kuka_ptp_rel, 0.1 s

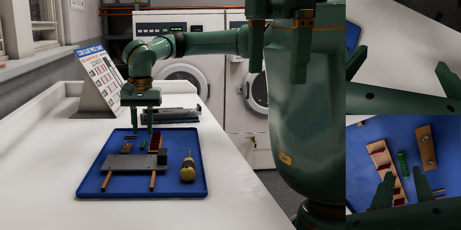R joints 97 45 -91 105 -126 105 -44, 492 -206 60, 0 1 -100, 95 -33 0, 30. L joints -3 126 37 121 164 -107 80, 370 293 286, 0 0 -100, 0 100 0, 110. Torso joints 270. Base. Camera 646 770 355, -23 -94 -25, -97 25 -2

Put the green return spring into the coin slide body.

R: PTP_REL {A1 -0.38, A2 0.07, A3 -0.14, A4 -0.10, A5 -0.15, A6 -0.37, A7 -0.07}
R: GRIP(17.4)
